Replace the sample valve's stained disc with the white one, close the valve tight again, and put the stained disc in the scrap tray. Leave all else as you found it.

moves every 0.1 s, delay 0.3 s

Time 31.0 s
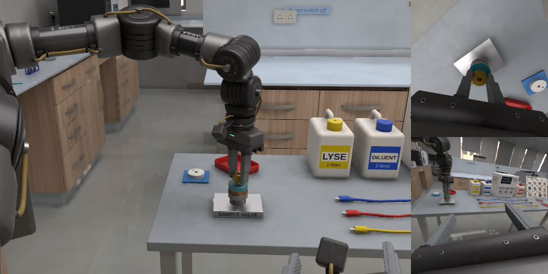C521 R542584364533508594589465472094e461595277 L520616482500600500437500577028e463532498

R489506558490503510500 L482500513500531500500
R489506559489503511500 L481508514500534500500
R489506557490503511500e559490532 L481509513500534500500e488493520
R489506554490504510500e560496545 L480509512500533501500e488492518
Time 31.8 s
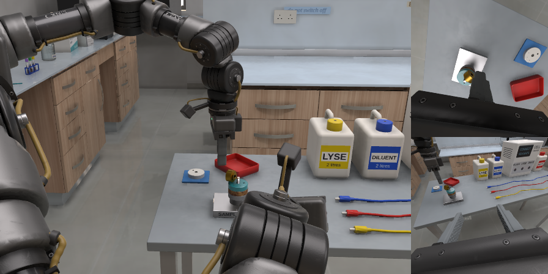C521 R535589403533538587594482472070e493591292 L509611490500600501498499600000e455520511

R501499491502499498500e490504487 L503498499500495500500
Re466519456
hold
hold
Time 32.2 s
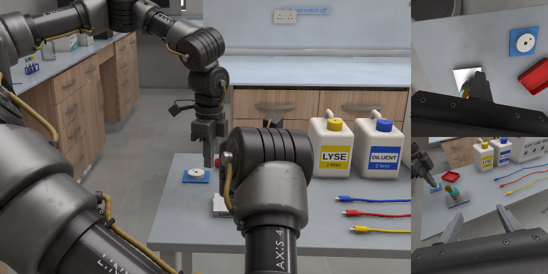C521 R530591426532554578594490468070e517585321 L501614494500600500544500590000e450519518

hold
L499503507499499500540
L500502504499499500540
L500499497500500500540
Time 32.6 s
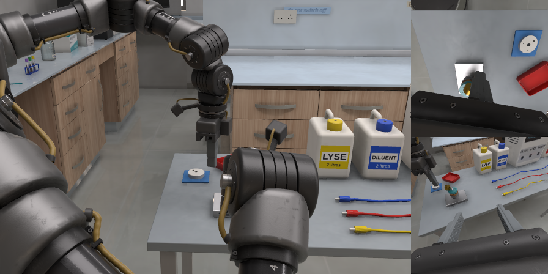C521 R532590416532547582595487470070e509590310 L504612491500600501528499596000e452519516

L500498496501500500540
L500499499500500500540
L500501502500500500526
hold
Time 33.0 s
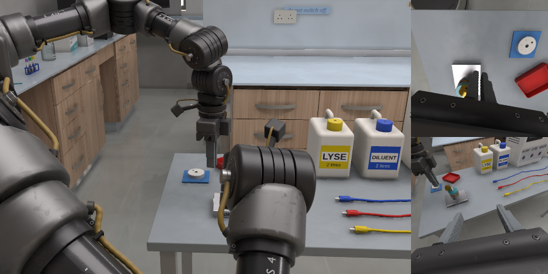C521 R532591418532548582595487470070e508590310 L504613493500600500527500596013e451520516

hold
hold
L500499499
hold
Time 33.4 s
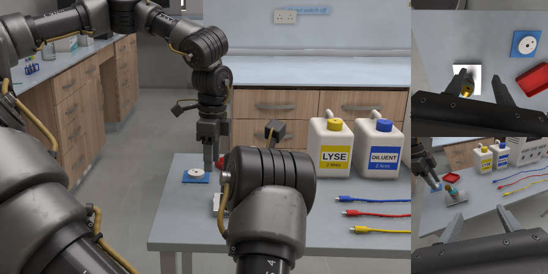C521 R532591418532548582595487470070e508591309 L504613493500600500527500596054e452520516

hold
hold
L501500499498501497496
L502500498495503493500
